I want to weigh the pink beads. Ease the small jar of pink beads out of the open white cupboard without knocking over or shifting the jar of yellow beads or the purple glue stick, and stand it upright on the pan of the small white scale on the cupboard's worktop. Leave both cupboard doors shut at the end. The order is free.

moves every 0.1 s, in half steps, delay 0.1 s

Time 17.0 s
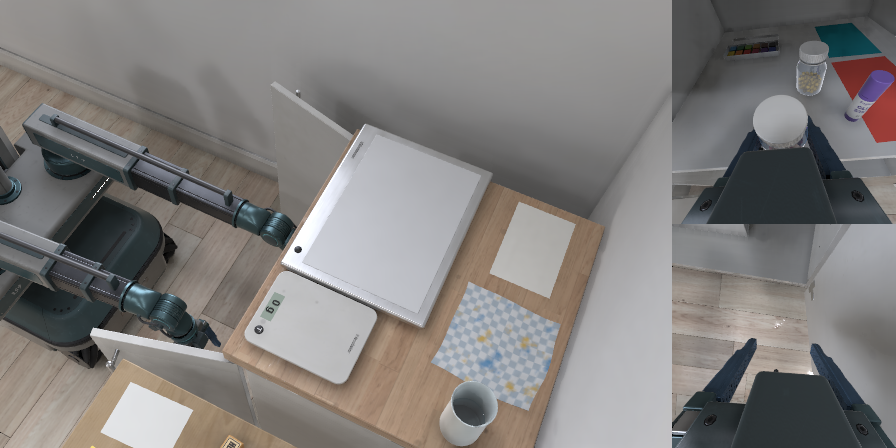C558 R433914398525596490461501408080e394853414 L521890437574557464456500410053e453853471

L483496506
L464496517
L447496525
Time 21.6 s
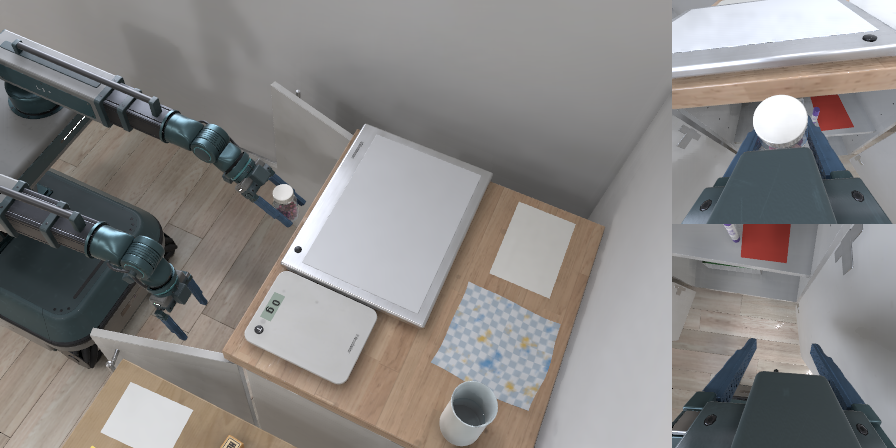C558 R433848398527596489461501408080e393787415 L489823453575555463456500410053e420787487

R498440500e500454500 L498444500e500454502
R498440500e500454500 L498446500e500454502
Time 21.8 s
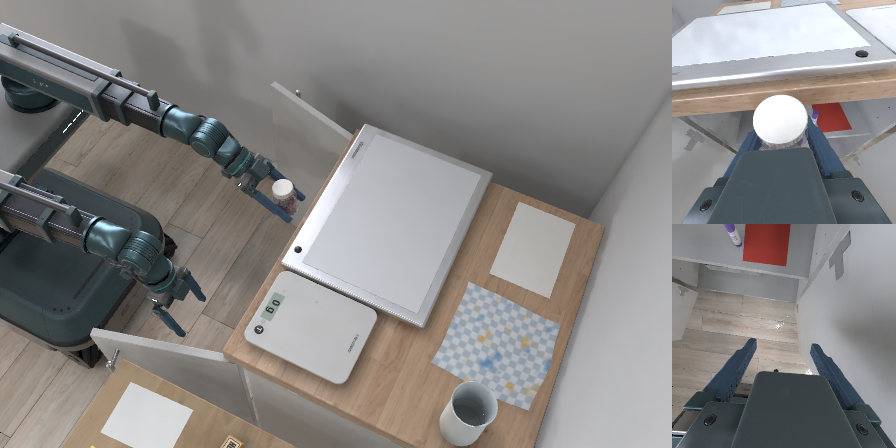C558 R433843398526596489461501408080e393782415 L489818452575555463456500410053e420782487

R498442500e500454500 L498446500e502454502
R500442500e502454500 L500446500e502454502
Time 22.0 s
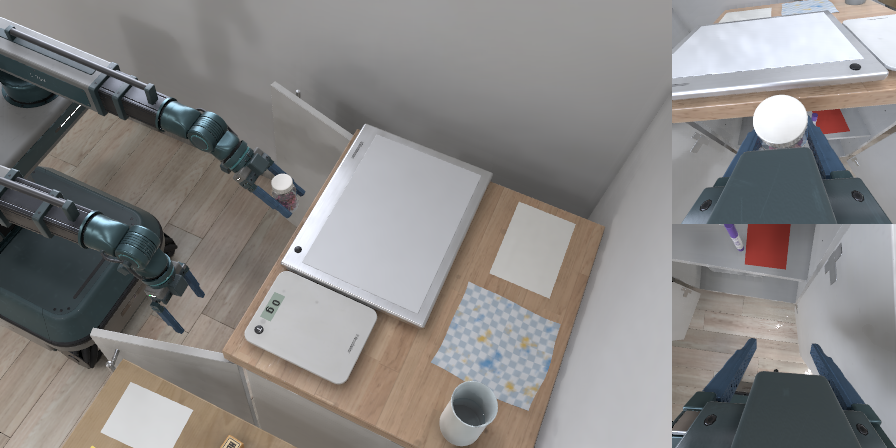C558 R432838398526596489461501408080e393777415 L489813452575556463456500410053e420777487

R500440500e500454500 L500446500e500454502
R498444500e500454500 L498448500e502454502
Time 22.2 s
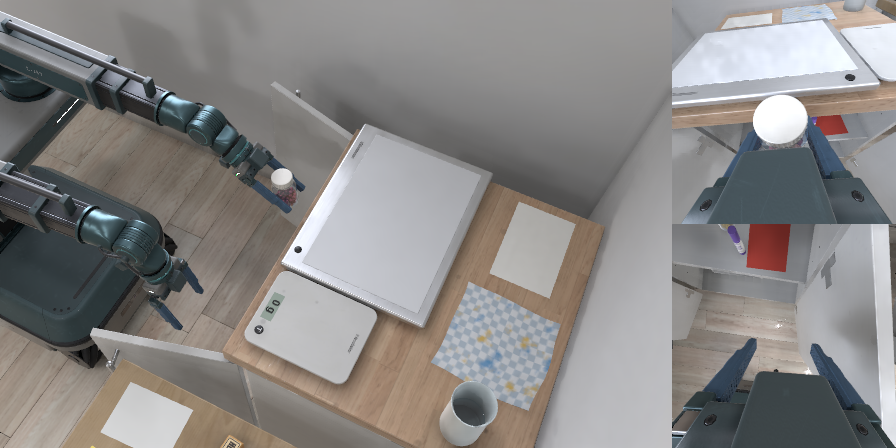C558 R433833398526596489461501408080e393772415 L489808452575556463456500410053e420772487

R498448500e504454500 L498454502e502454502
R500458500e506458497 L498460500e504458500
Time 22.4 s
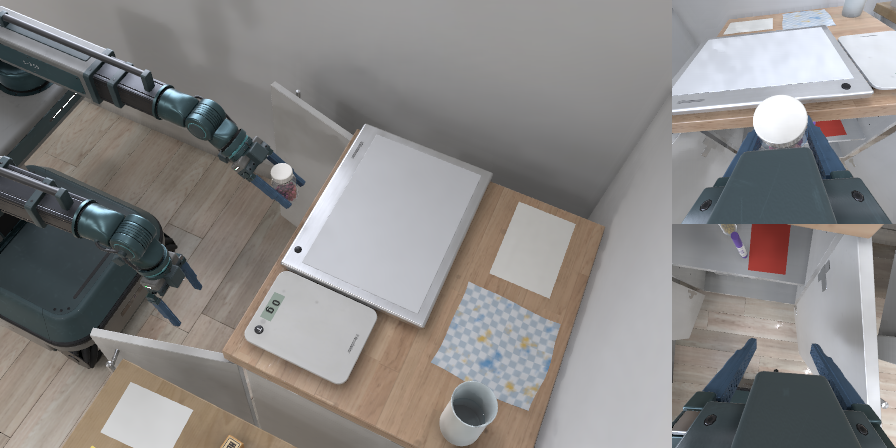C558 R432828398526596490461501408080e393767414 L489803453574556464456500410053e420767487

R500468500e504470500 L500470500e504470500
R498480502e502482500 L498480500e502482502
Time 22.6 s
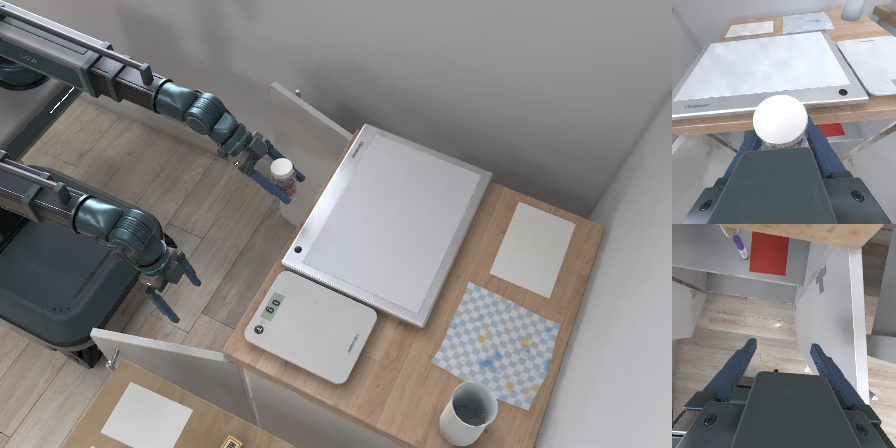C558 R433825398525596490461501408080e394764414 L489800452574557464456500410053e421764486

R498488502e500490500 L498488502e500490502
hold
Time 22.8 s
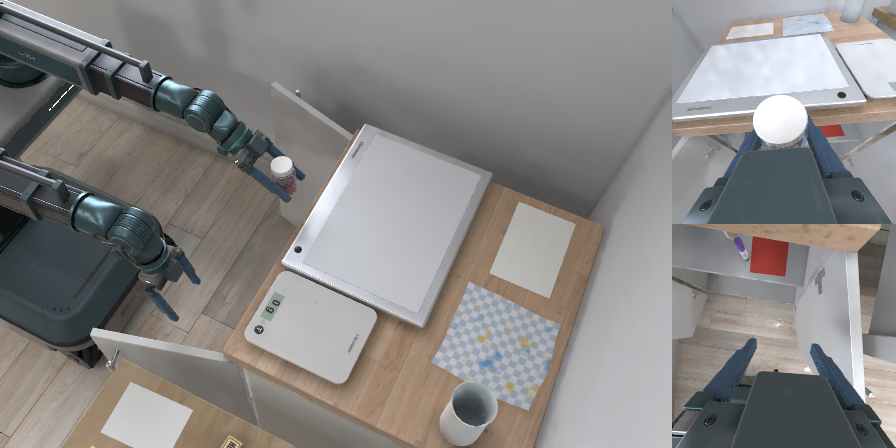C558 R433823398525596490461501408080e394763414 L489799452574557464456500410053e421763486

L498496500
hold
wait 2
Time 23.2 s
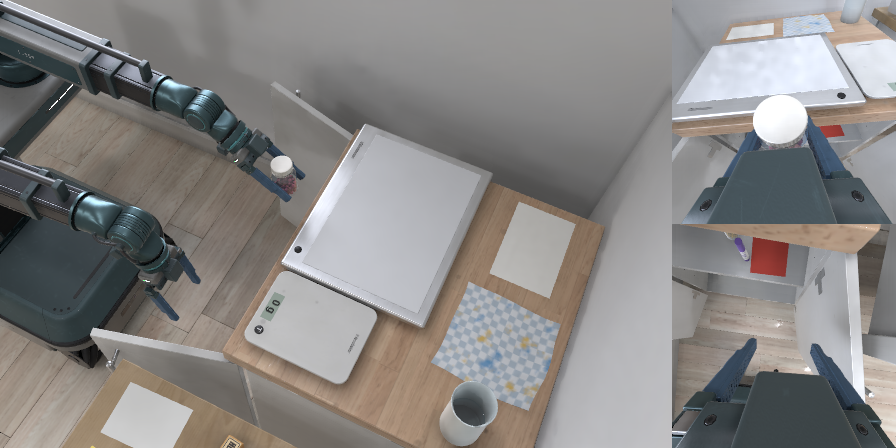C558 R433823398525596490461501408080e394763414 L489799452574557464456500410053e420763486

L504494481498502500500
L507492459498504498500
L513492440500506498500
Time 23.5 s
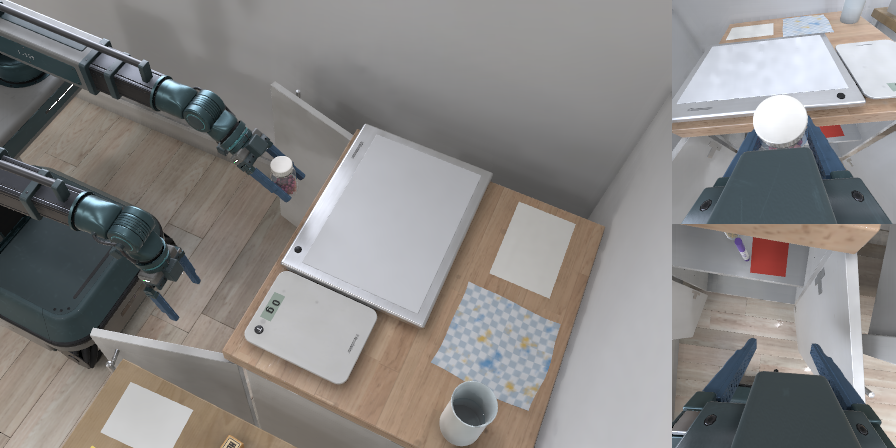C558 R433823398525596490461501408080e394763414 L489799450574557463455500411053e422763484

L515490430500506496500
L518490417498508496500
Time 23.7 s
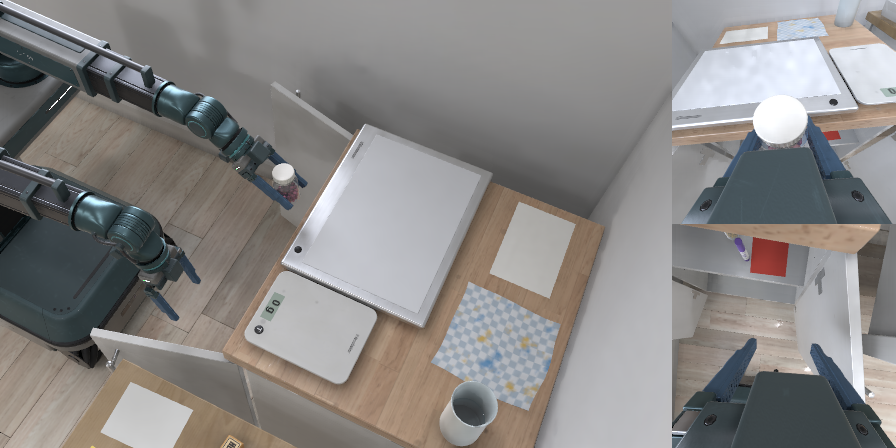C558 R433823398525596490461501408080e394763414 L491799443573556461453500412053e424763478

L519490407498508498500
L522492401498510498500
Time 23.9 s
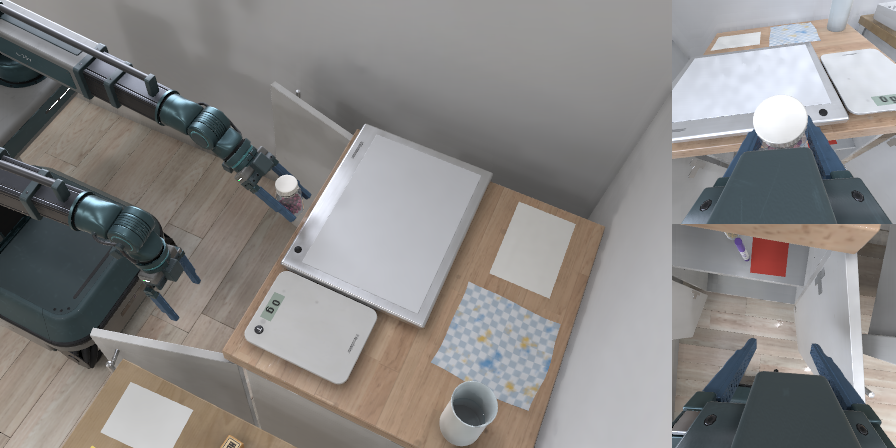C558 R433823398525596490461501408080e394763414 L493798434573555459451500413053e427763471

L523492396498510498500
L523494394498510498500
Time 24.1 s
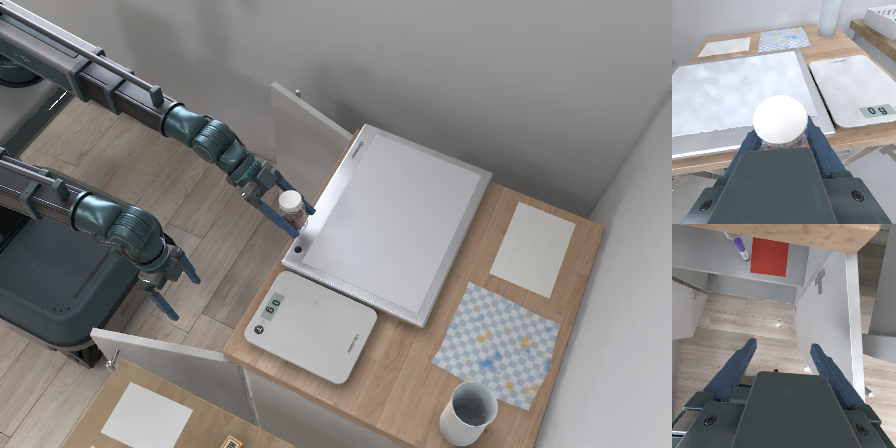C558 R433823398525596490461501408080e394763415 L496797424572554456448500415053e431763463

L521494395500510500500
L521494395500510500500
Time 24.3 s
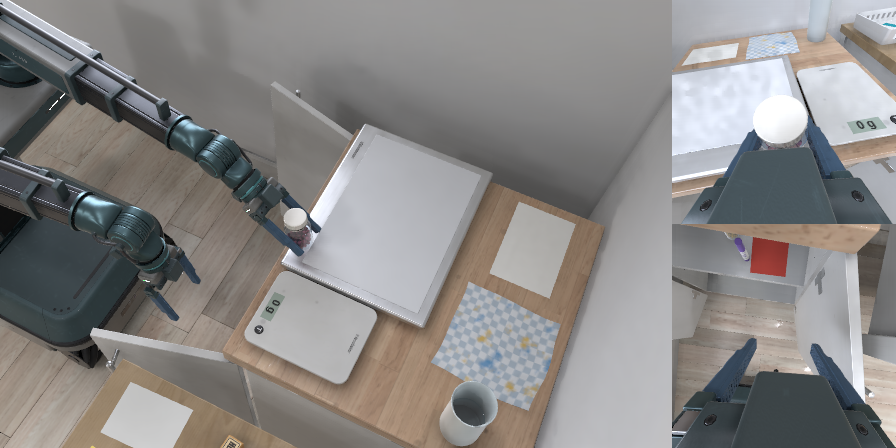C558 R433823398525596490461501408080e394763415 L498797413570554454445500416053e435763454

L521494395500510500500
L521494395500508500500
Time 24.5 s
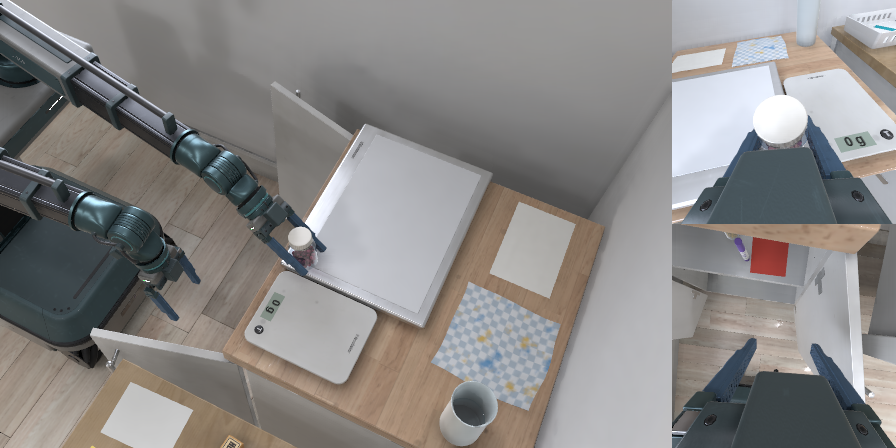C558 R433823398525596490461501408080e394763415 L500797401569554451442500418053e439763445

L519496395500508500500
L518496405500508500500
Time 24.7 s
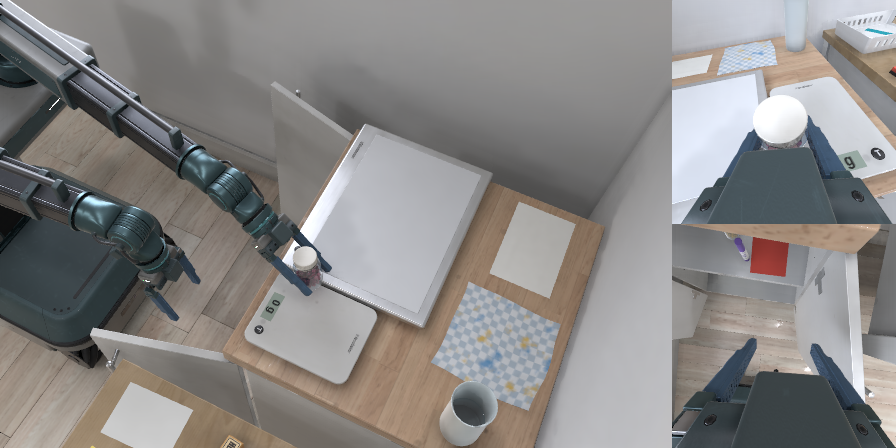C558 R433823398525596490461501408080e394763414 L503797390568554449440500420053e442763436

L516496415500510500500
L514504432502508504500
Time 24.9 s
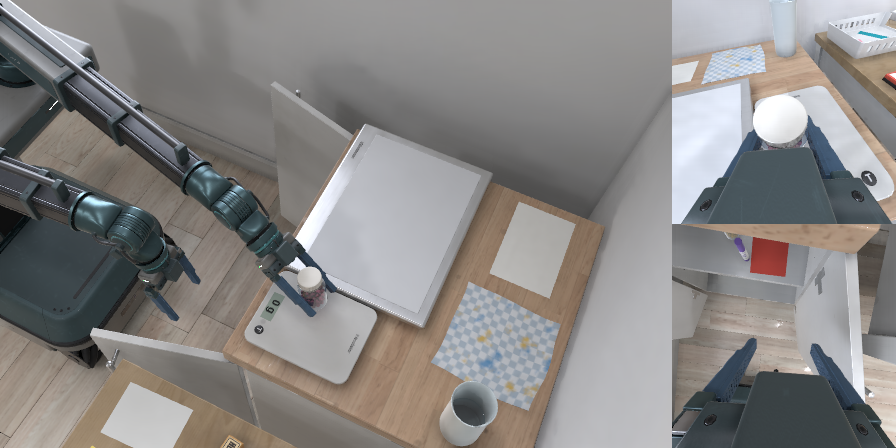C558 R433824398525596490461501408080e394763415 L505797380566554447438500422053e446763428

L509514446507506509500
L503520471509502511500
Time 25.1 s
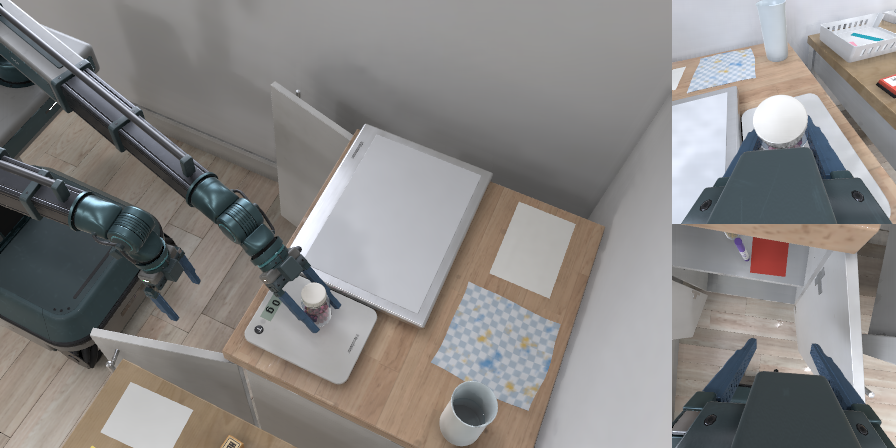C558 R433824398525596490461501408080e394763415 L506798374564556446436500423053e449763423

L499520492509500511500
L496516502507500509500
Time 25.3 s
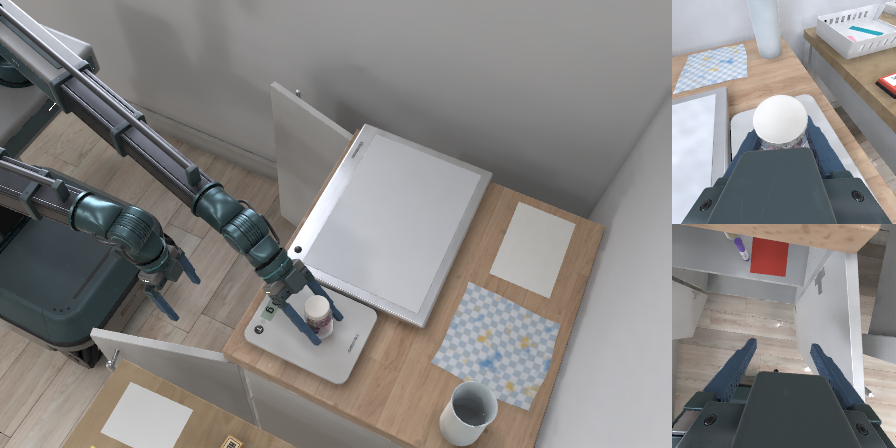C558 R433824398525596490461501408080e394763415 L507801371561560448435500424053e450763420

L498510502505500507500
hold
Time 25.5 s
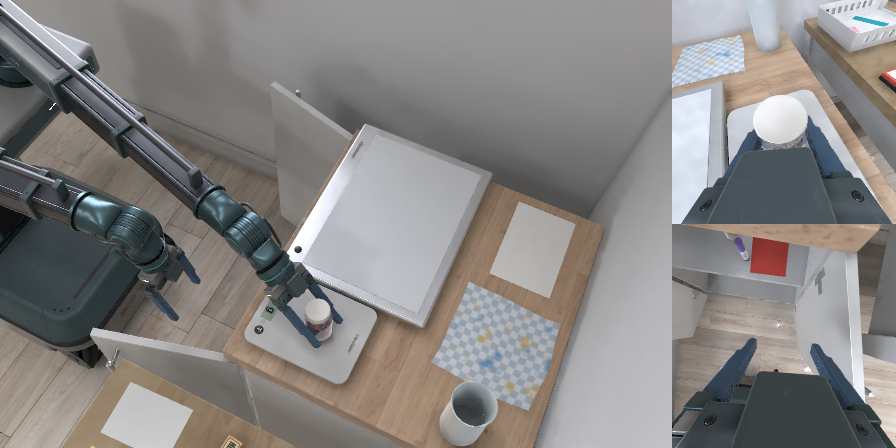C558 R433824398525596490461501408080e394763414 L506803371559563449435500424053e451763420

L500498502
hold
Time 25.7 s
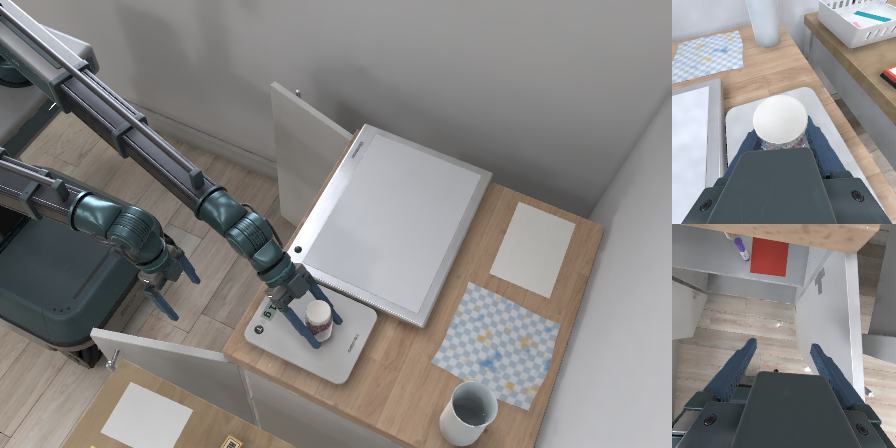C558 R433823398525596490461501408080e394763414 L506803371559564450435500424053e452763419

hold
L498498502500500500527
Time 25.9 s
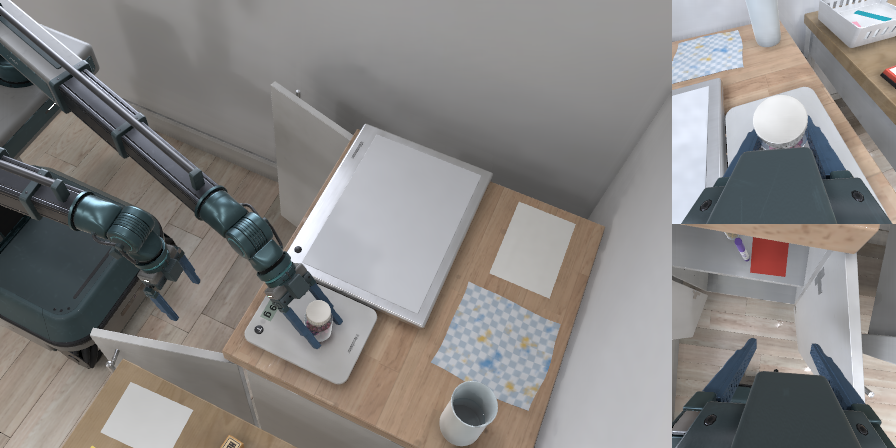C558 R432823398525596490461501408080e394763414 L506803371559564450435500424053e452763419

hold
hold
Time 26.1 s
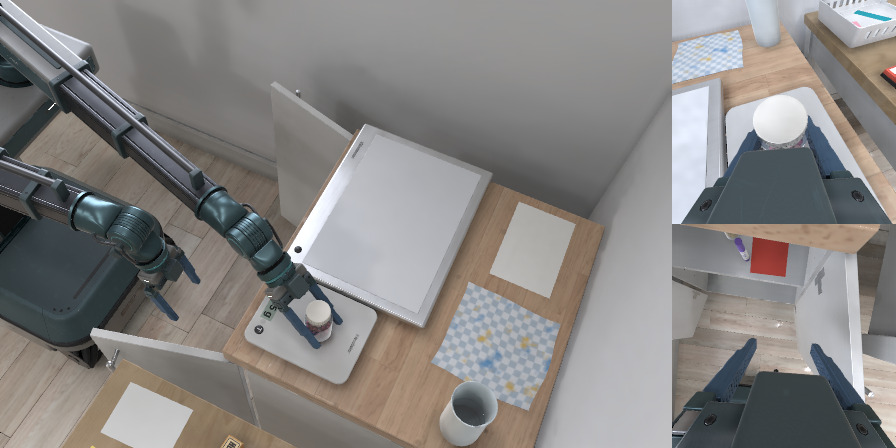C558 R433823398525596490461501408080e394763414 L506803371559564450435500424053e452763419

hold
R498496500
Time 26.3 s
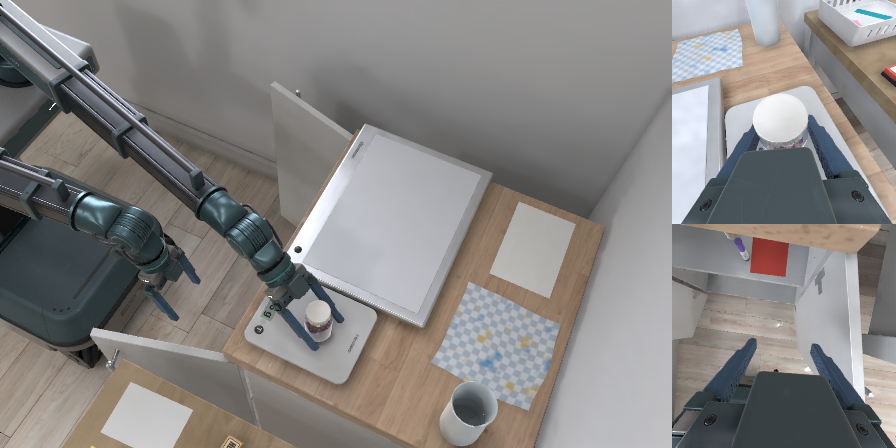C558 R433824398525596490461501408080e394763414 L506804371558564450435500424078e452763419

hold
hold
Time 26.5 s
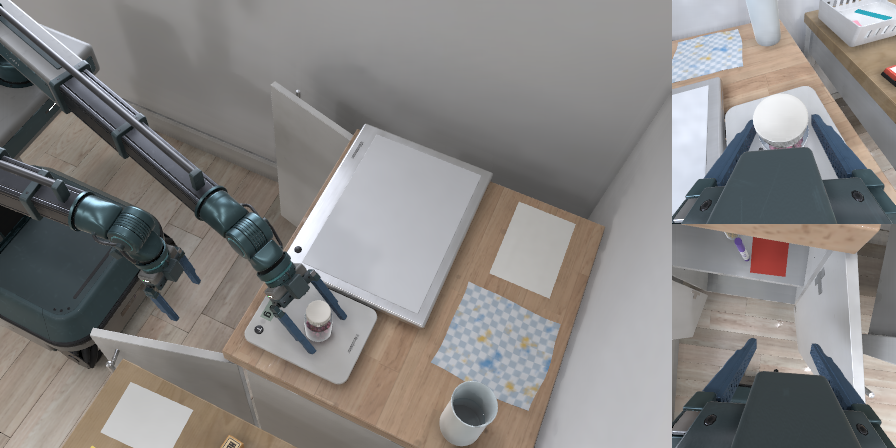C558 R433824398525596490461501408080e394763414 L506804371558564450435500424080e452763419

hold
hold
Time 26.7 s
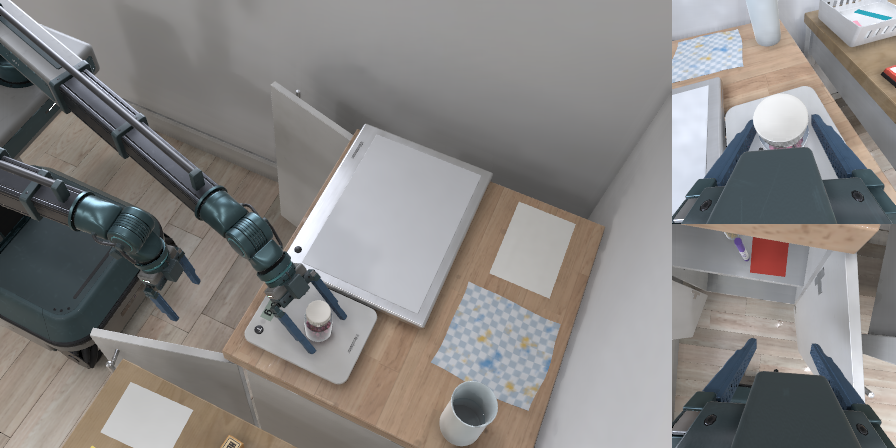C558 R433824398525596490461501408080e394763414 L506804371558564450435500424080e452763419

hold
hold
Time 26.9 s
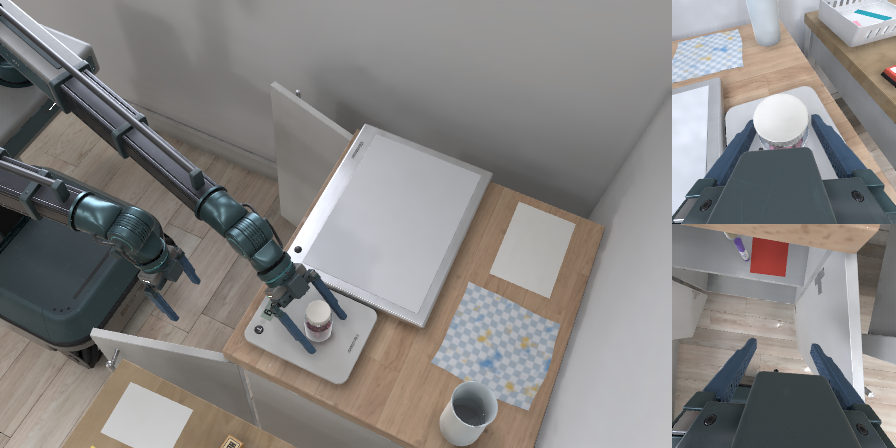C558 R433824398525596490461501408080e394763414 L506804371558564450435500424080e452763419

hold
R496496499500500498500 L484494516
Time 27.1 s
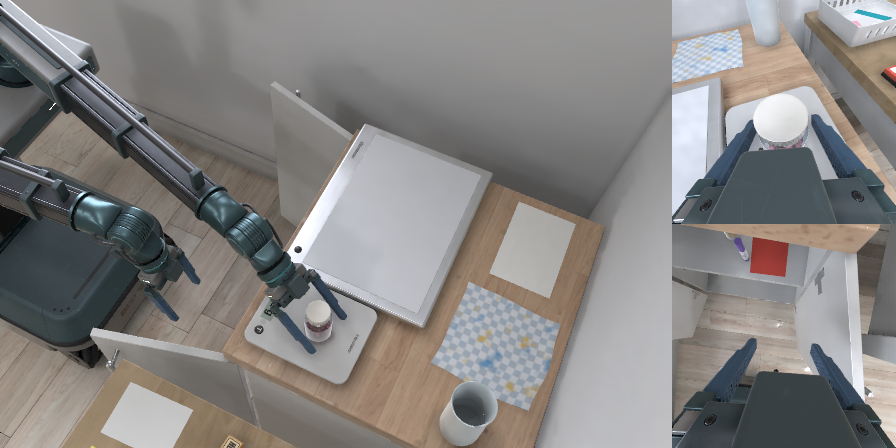C558 R433824398525596490461501408080e394763414 L506804371558564450435500424080e452763419

R494494497498500496500 L468492536498500498500
R489492495497498494500 L453488560
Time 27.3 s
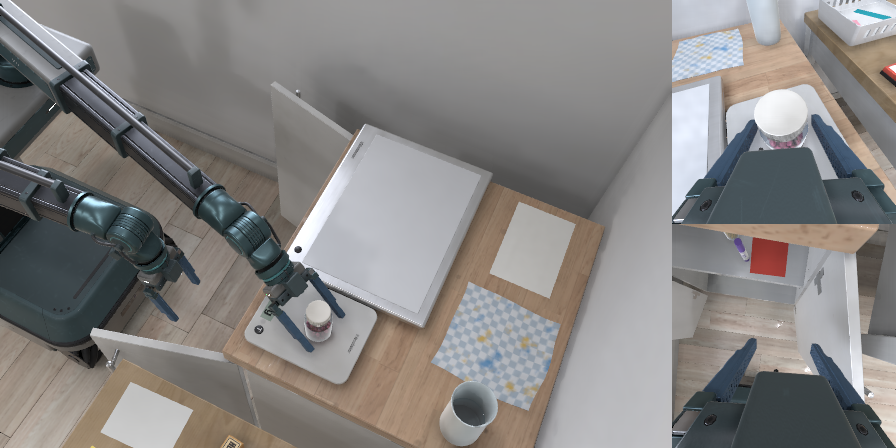C558 R432823397526596489461501408080e392763414 L503803374559563450435500424080e448763423

R489492495497498494500 L451488577498500496500
R487492494497498494500 L451490591498500496500
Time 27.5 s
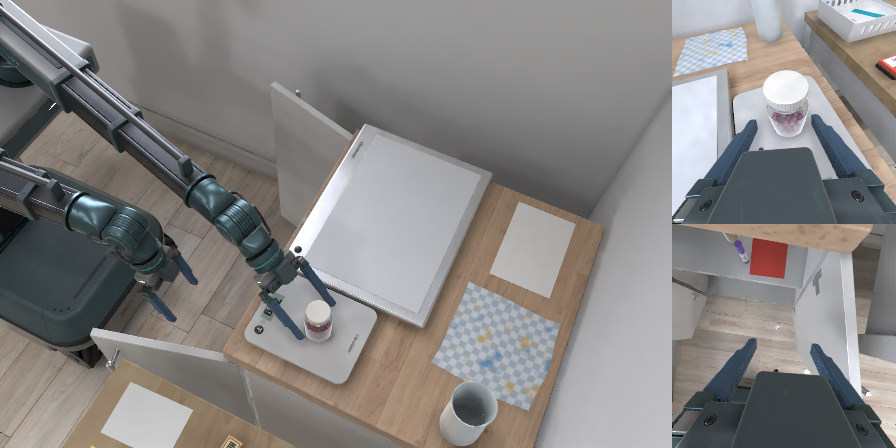C558 R431823397528595489462501408080e390763414 L498802382559562449435500424080e443763431

R485492492497498492500 L456492600
R483490490497498490500 L465492609498500498500
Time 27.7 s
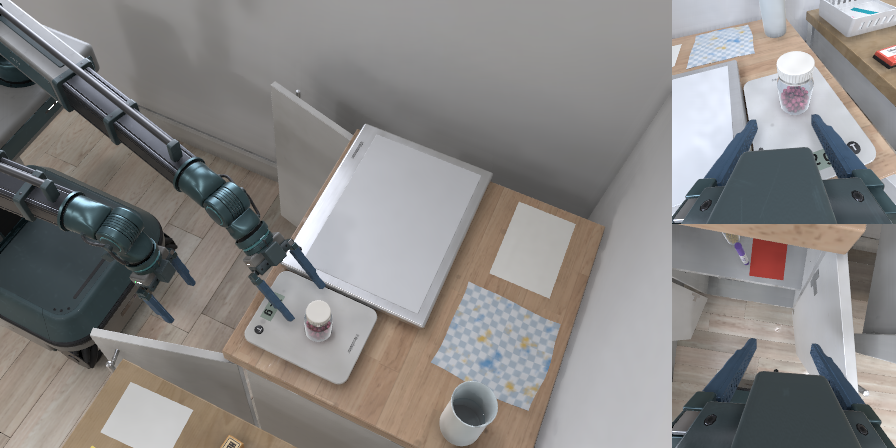C558 R430822396531594488462501407080e387763414 L494802392560561449435500424080e437763441

R481490490497496490500 L474492614498500498491
R478488489495496491500 L482494615
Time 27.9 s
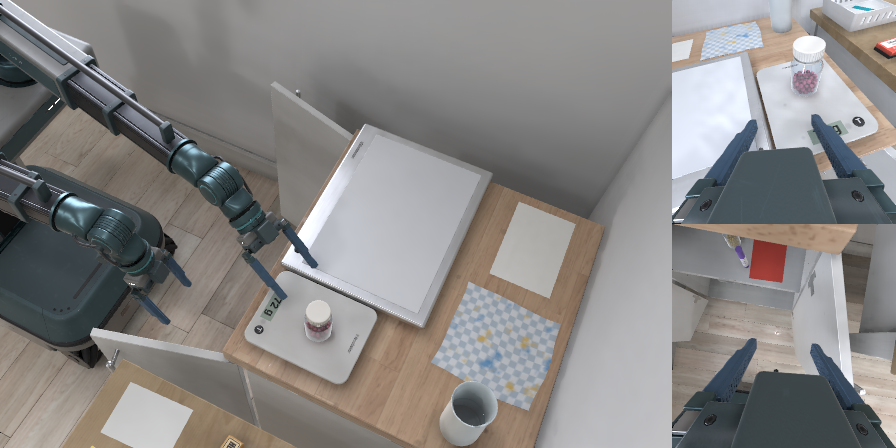C558 R428821395534593488463501407080e384763414 L491801404560561448435500424080e434763452

R476488487495496489497 L488496614500500498478
R472486483495496489500 L492496614
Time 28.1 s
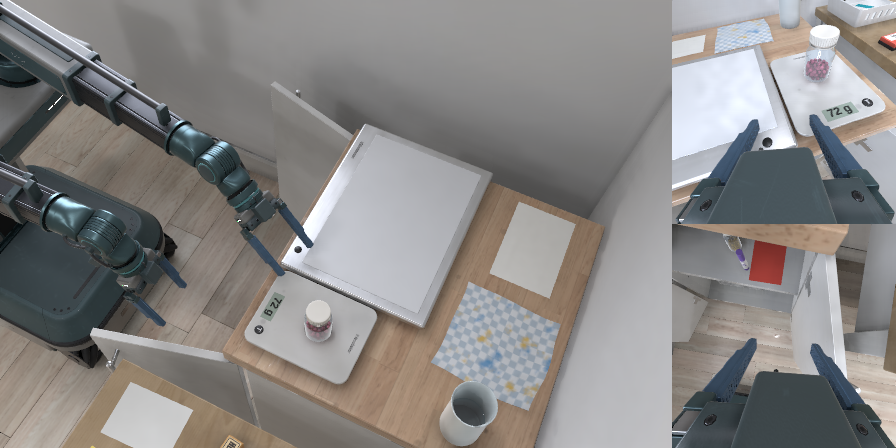C558 R425820393538592486465501406080e379763414 L490801416561560448435500424060e431763463

R468484482497496488480 L496498615500500500485
R468484482497496488500 L500498615
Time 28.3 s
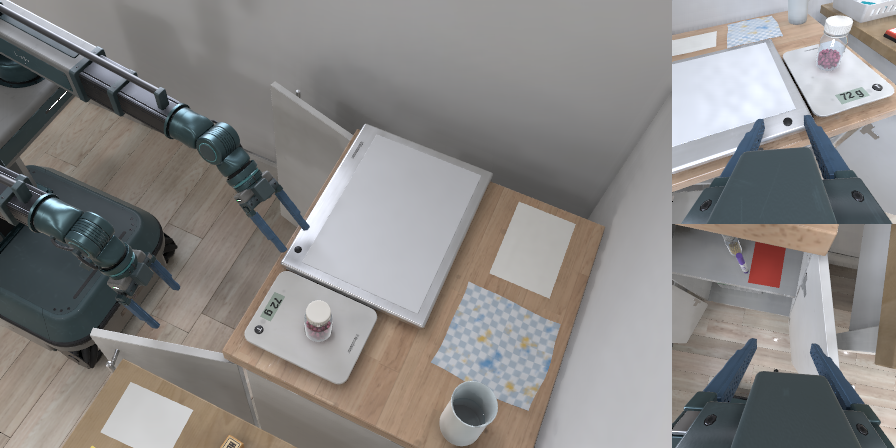C558 R422819391542590486466501406065e374763413 L489801428561560448435500424045e430763473

R468486482497496488479 L502500615500500502487
R467486480495496489500 L502502615502500502500
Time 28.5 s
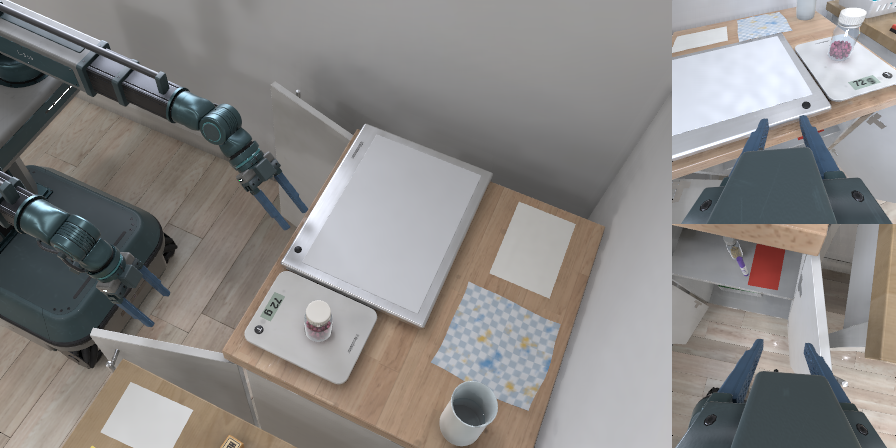C558 R419818389546588485468501405046e369763412 L490801440560561448435499424032e430763483

R467486480497496490481 L504504616502500502488
R469486478497496490500 L504506616504500503500
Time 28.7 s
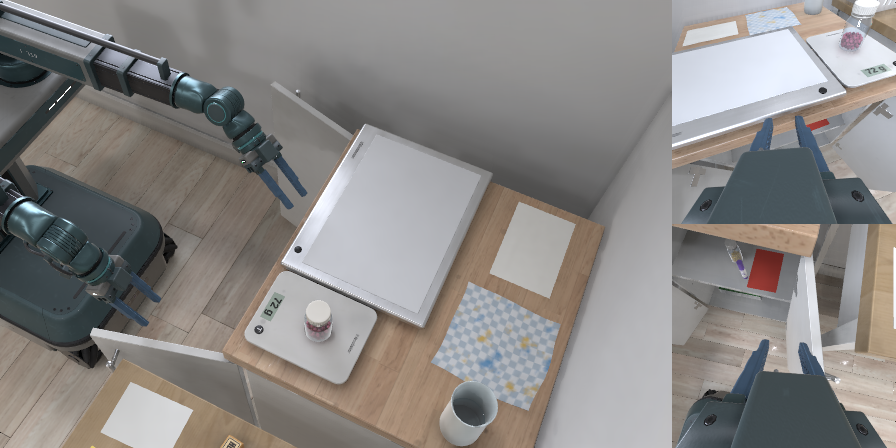C558 R416817387549586485469501405029e364763411 L490802452560561448435499424020e430763493

R471486475497496492481 L506506614504500503489
R471486475497496492500 L506506612504500503500
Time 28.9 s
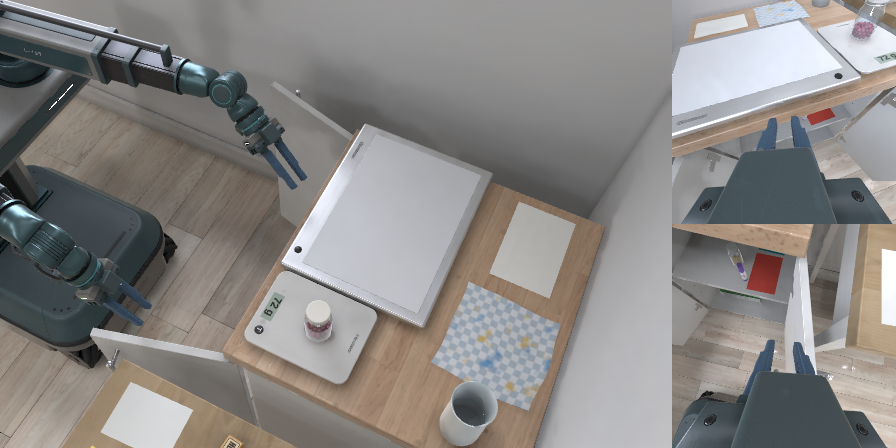C558 R413816384552584485471501404013e360763409 L491803464559563449435500424008e430763503

R471488475497496492487 L506506612504500503492
R472488473497496492500 L506508612505500505500
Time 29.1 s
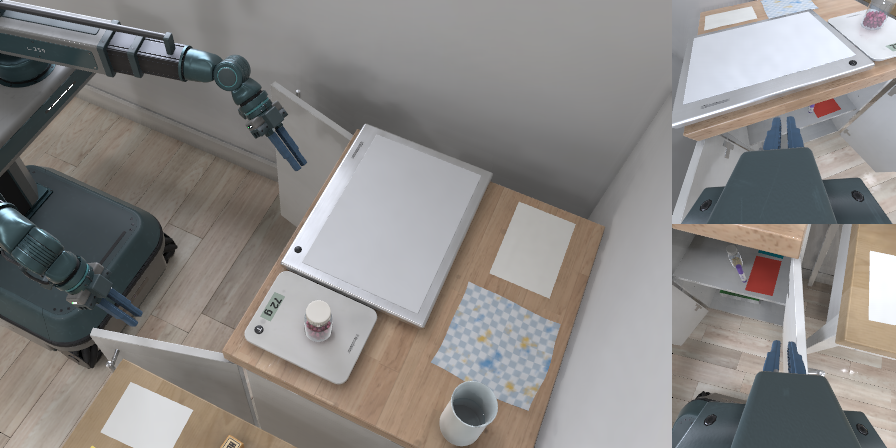C558 R410815382555582485472501404000e356763407 L491803475558564450434500425000e431763512

R476490471497494494500 L506510612505500505500
R478490468497494494500 L506510612505500505500
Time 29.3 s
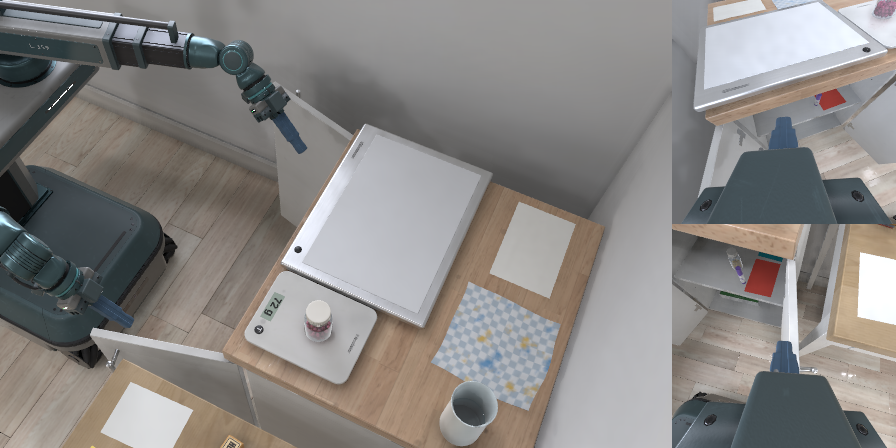C558 R407814379557581485474501403000e353763405 L492805487556566450434500425000e432763521

R480492468499496494500 L506510614505500505500
R484492470500496496500 L506510614505500505500
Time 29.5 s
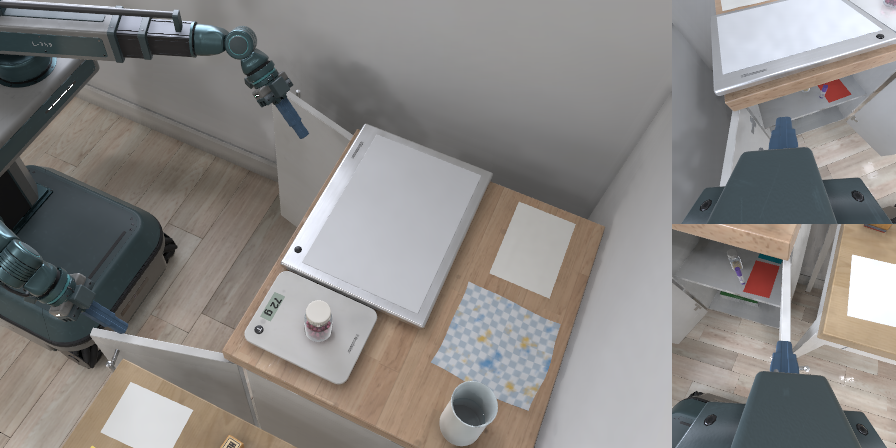C558 R405813375559580486476501403000e350763402 L493806499555568451434500425000e434763530

R488494471500496496500 L506512614507500505500
R491494473498496496500 L506512614507500507500
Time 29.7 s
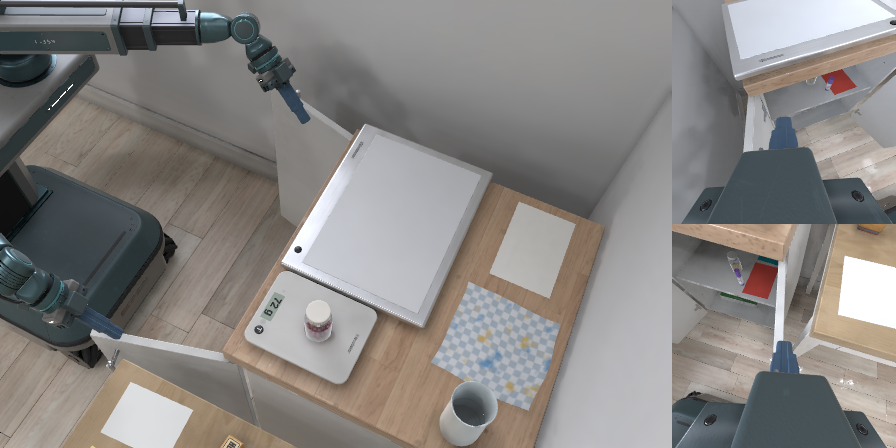C558 R404812372560579487478501403000e349763399 L494807511553570453434500425000e435763539

R491494475500496498500 L506512614507500507500
R493496477500496498500 L506512612507498507500
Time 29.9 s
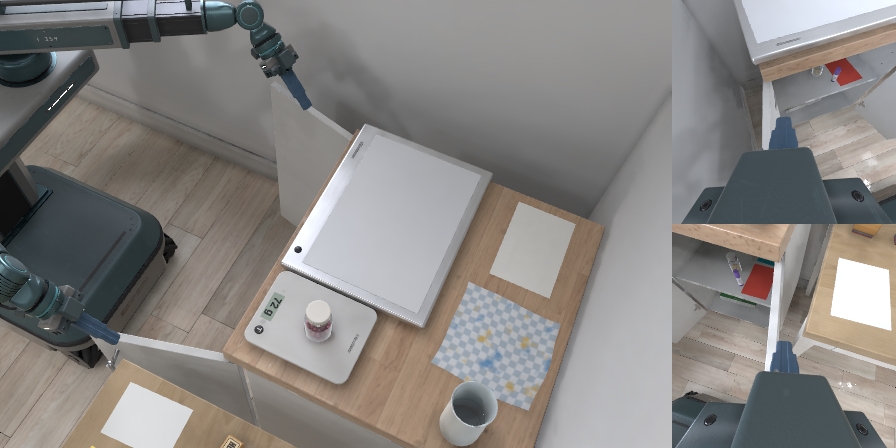C558 R403812370561578488479501402000e348763396 L494809523552572454434500425000e438763548

R495496478500496498500 L503510604507498505500
R498496482 L501508589505500505500
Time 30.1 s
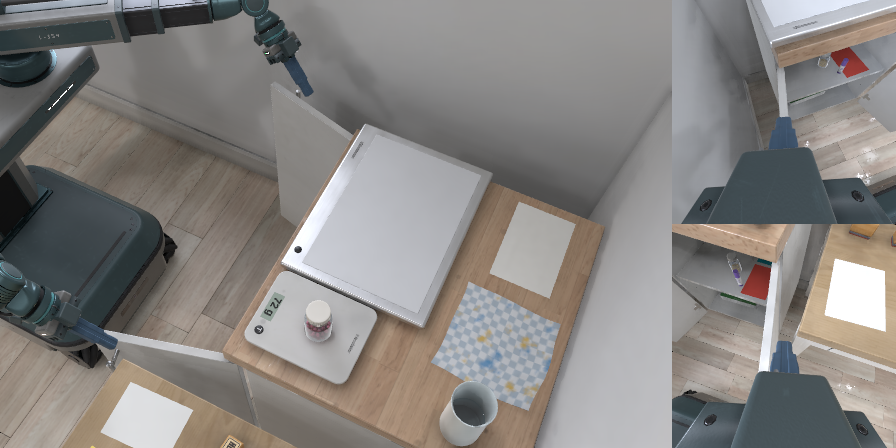C558 R403812367561578488481501402000e348763394 L495810534550574456434500425000e439763556

R500496486500498498500 L500506566504500503500
R499498492 L501504538
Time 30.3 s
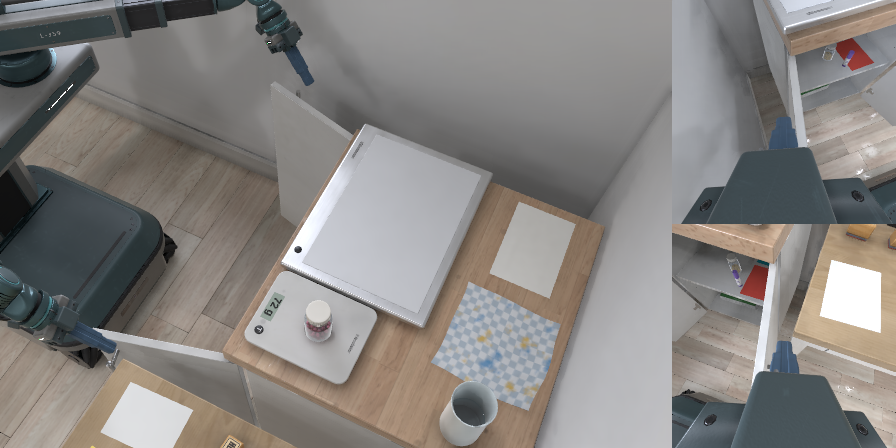C558 R403812366562578489481501402000e348763392 L495811541549576457434500425000e441763562

hold
L498498502500500500500
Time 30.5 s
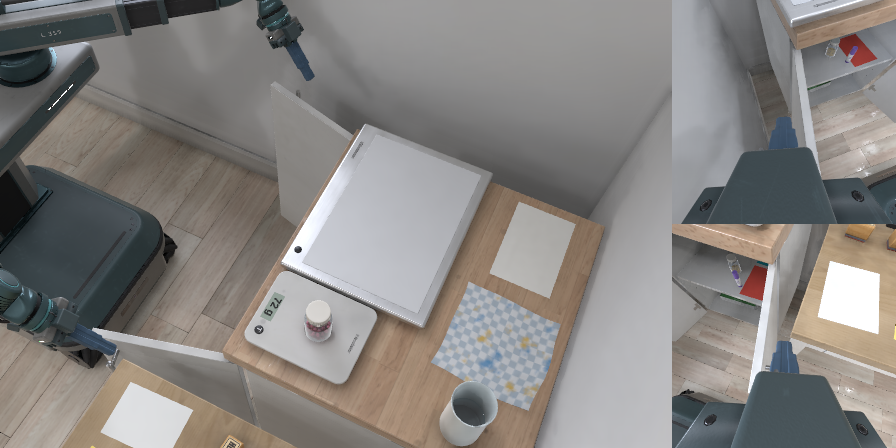C558 R403812365562578489481501402000e348763392 L495811543549576457434500425000e441763563

L498498498
L498500498
R500508500e500510500 L498508498e500510500
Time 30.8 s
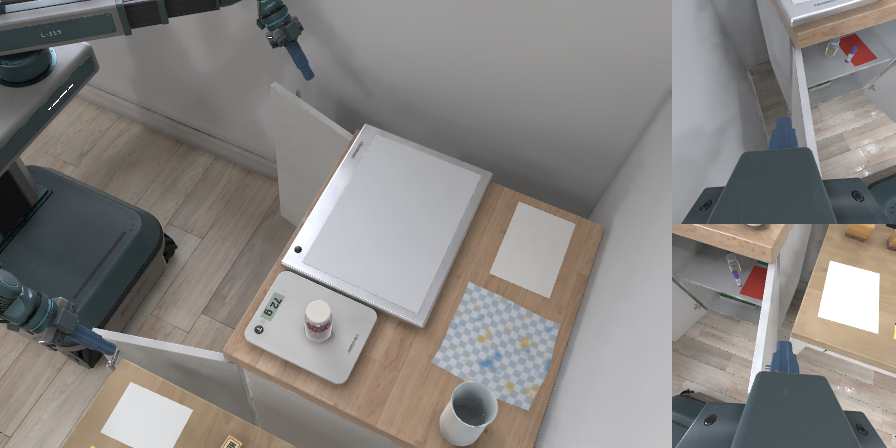C558 R403812365562578489481501402000e348763392 L495811543549576457434500425000e441763563

R500524500e502526500 L498522500e500526500
R500540500e502538500 L500540500e502538500
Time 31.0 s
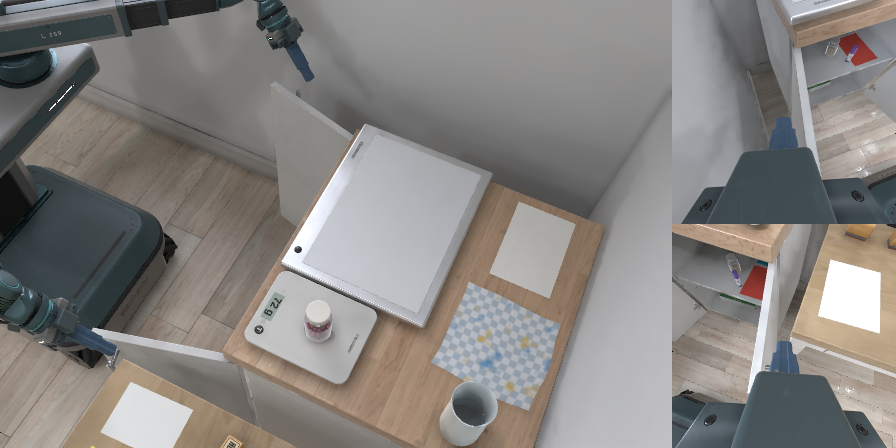C558 R403814365562578489481501402000e348765392 L495813543549576457434500425000e441765563

R498552500e504546500 L500552500e506546497
R498558500e506548497 L500558500e508548497
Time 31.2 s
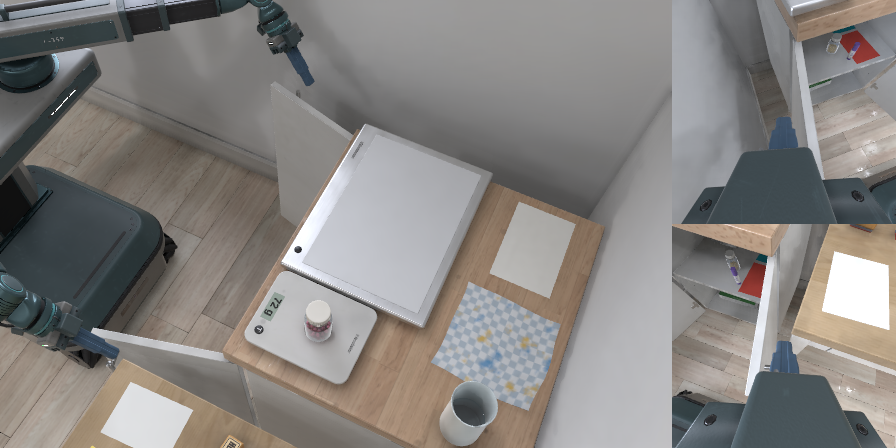C558 R403819365562578489481501402000e348770392 L495818543548576458434500425000e441770563

R498556500e506546497 L498554500e506546497
R498552500e502546500 L498550500e502546500
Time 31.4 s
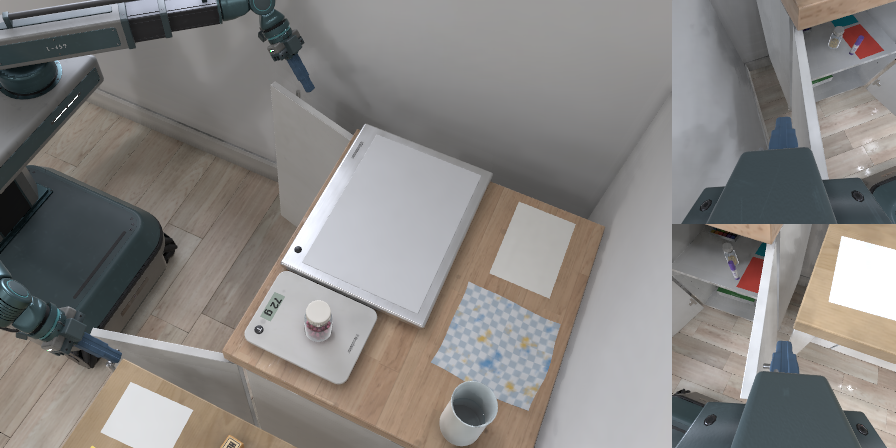C558 R403825365561579489481501402000e349775392 L495824543548577458434500425000e441775562

R498542500e496546502 L498540500e496546502
R500524500e494532503 L498524500e497532504
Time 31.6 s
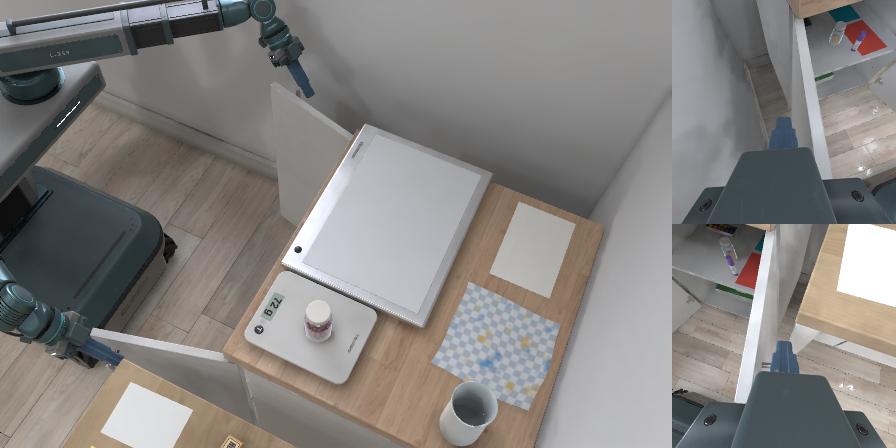C558 R403829365561578489481501402000e348780392 L495829543548577458434500425000e441780563

L498508500
hold
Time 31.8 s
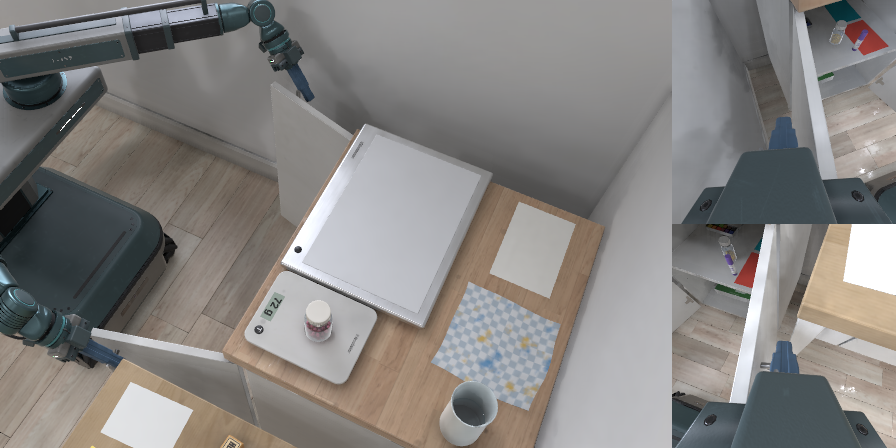C558 R403831365562578489481501402000e348782392 L495830543549576457434500425000e441782563

hold
R498498500
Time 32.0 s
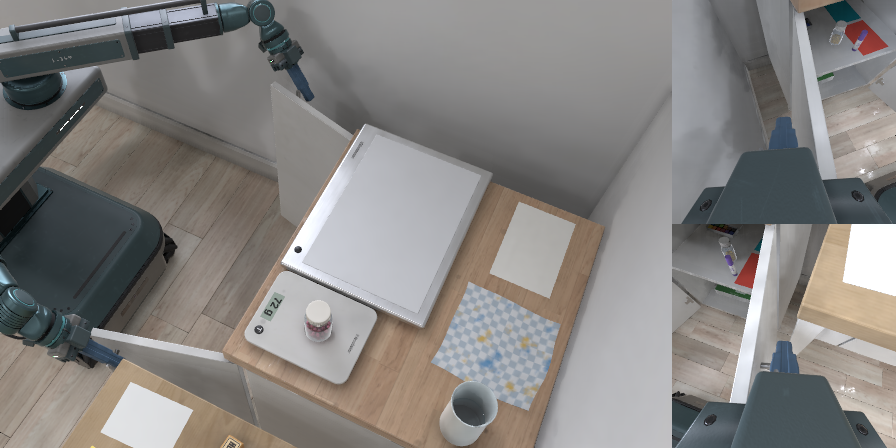C558 R403831365562578489481501402000e348782392 L495830543549576457434500425000e441782563

hold
R501498508 L493498495
R504498520 L486498484
R508500531500500502500 L477500475500498502500
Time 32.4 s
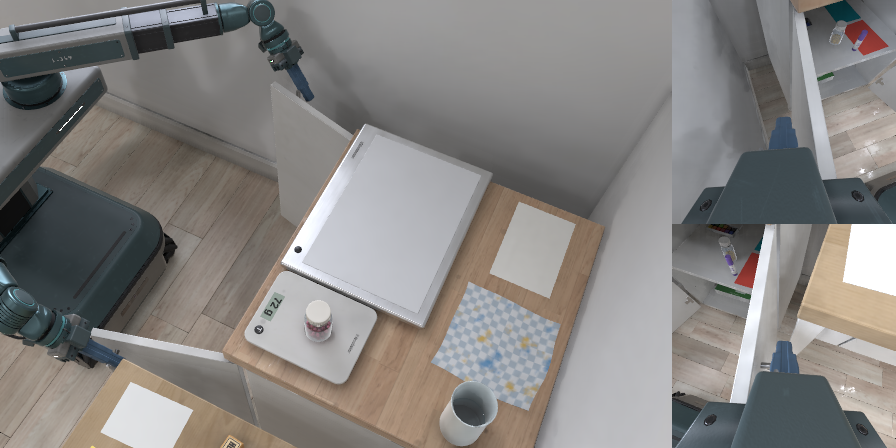C558 R403831366562578489481501402000e348782393 L494830542549576457434500425000e439782562

R509502541 L470500467
R514504551500502504500 L465500460502494502500
